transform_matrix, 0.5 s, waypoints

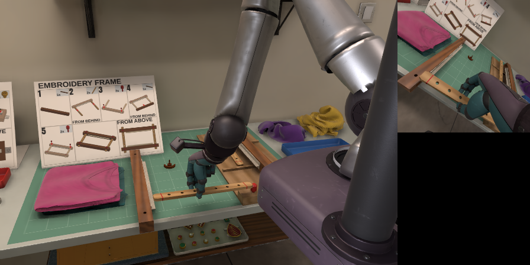R 379 188 77, -5 8 -100, 100 -5 -5, 18, tips 15 29 124, 24 63 125, 6 63 125, -10 43 56, -22 42 51. Base. Camera -244 441 538, 85 -35 -40, -37 -93 2
matrix: 0.050 0.998 -0.046 0.379 0.996 -0.046 0.078 0.188 0.075 -0.050 -0.996 0.077; gripper: 0.018; thumb: 0.015 0.029 0.124; index: 0.024 0.063 0.125; middle: 0.006 0.063 0.125; ring: -0.010 0.043 0.056; little: -0.022 0.042 0.051
base: 0.000 0.000 0.000

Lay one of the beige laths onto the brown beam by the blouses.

matrix: 0.097 0.994 -0.042 0.370 0.993 -0.094 0.076 0.189 0.071 -0.049 -0.996 0.025; gripper: 0.004; thumb: 0.019 0.051 0.117; index: 0.022 0.051 0.121; middle: 0.005 0.052 0.120; ring: -0.010 0.044 0.055; little: -0.021 0.042 0.051
